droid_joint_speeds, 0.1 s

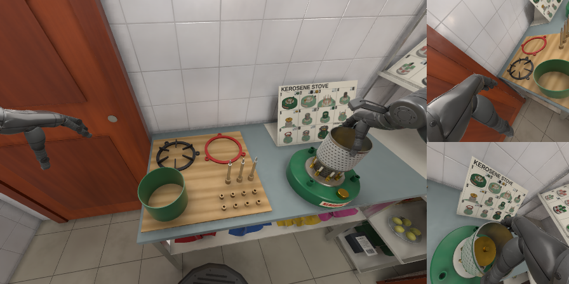R joints 55 66 -41 103 55 -81 43, 504 -408 249, 1 0 -100, 96 -27 1, 96, tips 16 -23 117, 22 112 121, 4 110 125, -12 106 122, -28 102 103. L joints -1 67 39 123 83 -96 7, 333 416 313, 1 0 -100, -97 26 0, 96, tips 15 12 123, 21 -106 124, 4 -106 125, -13 -107 122, -28 -104 102. Torso joints 387. Base. Head 5 45. Camera 72 7 632, 70 6 -71, 9 -100 0

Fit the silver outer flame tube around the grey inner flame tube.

[-0.15, 0.00, -0.04, 0.00, -0.09, 0.15, 0.06, 0.00, 0.000, 0.000, 0.000, 0.000, 0.000, 0.000, 0.000, 0.000, 0.000, 0.000, 0.000, 0.000, 0.000, 0.000, 0.000, 0.00, 0.00, 0.00, 0.00, 0.00, 0.00, 0.00, 0.00, 0.000, 0.000, 0.000, 0.000, 0.000, 0.000, 0.000, 0.000, 0.000, 0.000, 0.000, 0.000, 0.000, 0.000, 0.000, 0.000, 0.000, 0.000, 0.00, 0.00, 0.00]
